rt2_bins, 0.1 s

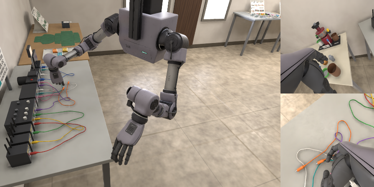R 277 -578 97, -34 -64 -69, 20 67 -72, 11, tips 15 28 108, 23 65 109, 5 43 74, -11 40 66, -27 38 59. L 521 322 263, 0 0 -100, -100 0 0, 96, tips 15 12 123, 26 -106 124, 5 -106 125, -16 -106 122, -40 -102 103. Base. Camera 906 663 897, -66 -49 -57, -63 77 6

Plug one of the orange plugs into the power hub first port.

0 123 126 127 134 132 140 226 128 128 128 128 128 128 128 128 128 128 128 128 128 128 128 128 128 128 128 128 128 0 128 128 128 128 128 128 128 128 128 128 128 128 128 128 128 128 128 128
